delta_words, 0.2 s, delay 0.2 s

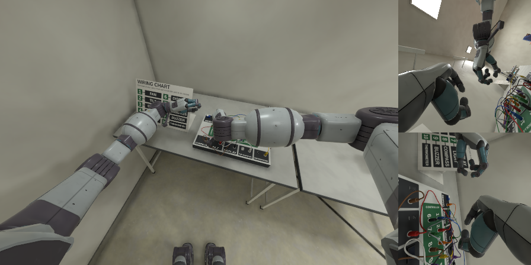R 159 555 522, 57 73 37, -40 -15 91, 6, tips 25 39 133, 26 77 135, 8 54 93. L -1 525 619, 90 34 27, -42 84 34, 6, tips 24 -39 133, 27 -77 135, 9 -54 93. Base. Head 0 51. Camera 740, 0 78 63, 100 0 0

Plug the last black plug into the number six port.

R right 46 up 12 near 19 tipnear 7 ccw 10 tipleft 8 open 20t500486501i499515500m500501499 L right 0 tipaway 0 open 1t500501500i500499501m500500500 B500500500 E500499
